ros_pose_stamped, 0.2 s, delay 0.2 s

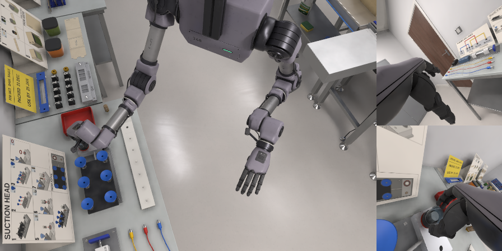R 515 -421 100, -2 -2 -100, -17 -98 2, 52, tips 15 13 124, 23 79 125, 5 79 125, -12 41 60, -28 39 54. L 398 301 221, 50 0 -87, -87 0 -50, 96, tips 15 12 123, 26 -105 124, 5 -106 125, -16 -106 122, -40 -102 103. Base. Camera 847 281 1306, -45 -22 -87, -46 89 1
right_pose: {position: {x: 0.5150, y: -0.4206, z: 0.1003}, orientation: {x: 0.996, y: -0.088, z: -0.008, w: 0.010}}
right_gripper: {position: 0.0516}
right_thumb: {thumb_x: 0.0152, thumb_y: 0.0127, thumb_z: 0.1242}
right_index: {index_x: 0.0234, index_y: 0.0793, index_z: 0.1251}
right_middle: {middle_x: 0.0050, middle_y: 0.0793, middle_z: 0.1252}
right_ring: {ring_x: -0.0115, ring_y: 0.0410, ring_z: 0.0600}
right_little: {little_x: -0.0275, little_y: 0.0394, little_z: 0.0539}
left_pose: {position: {x: 0.3985, y: 0.3006, z: 0.2206}, orientation: {x: -0.683, y: 0.683, z: -0.184, w: 0.182}}
left_gripper: {position: 0.0960}
left_thumb: {thumb_x: 0.0150, thumb_y: 0.0120, thumb_z: 0.1231}
left_index: {index_x: 0.0259, index_y: -0.1054, index_z: 0.1244}
left_middle: {middle_x: 0.0050, middle_y: -0.1062, middle_z: 0.1253}
left_ring: {ring_x: -0.0161, ring_y: -0.1064, ring_z: 0.1217}
left_little: {little_x: -0.0397, little_y: -0.1020, little_z: 0.1032}
base: {forward: 0.0000, left: 0.0000, turn_left: 0.000}

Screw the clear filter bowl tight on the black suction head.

right_pose: {position: {x: 0.5155, y: -0.4208, z: 0.0992}, orientation: {x: 0.942, y: 0.335, z: -0.010, w: 0.008}}
right_thumb: {thumb_x: 0.0147, thumb_y: 0.0129, thumb_z: 0.1242}
right_index: {index_x: 0.0239, index_y: 0.0800, index_z: 0.1250}
right_middle: {middle_x: 0.0050, middle_y: 0.0801, middle_z: 0.1251}
right_ring: {ring_x: -0.0114, ring_y: 0.0400, ring_z: 0.0654}
right_little: {little_x: -0.0273, little_y: 0.0378, little_z: 0.0591}
left_pose: {position: {x: 0.3988, y: 0.3003, z: 0.2206}, orientation: {x: -0.683, y: 0.682, z: -0.184, w: 0.183}}
base: {forward: 0.0000, left: 0.0001, turn_left: 0.000}
